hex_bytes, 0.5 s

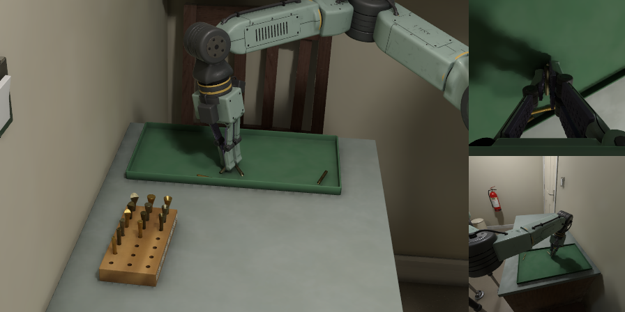R 18 763 1367, 20 98 -1, 82 -17 -54, 6. Base. Camera 790, 2 49 87, 100 -4 0

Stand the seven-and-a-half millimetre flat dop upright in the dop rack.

8058327328028067E8FF9800800800
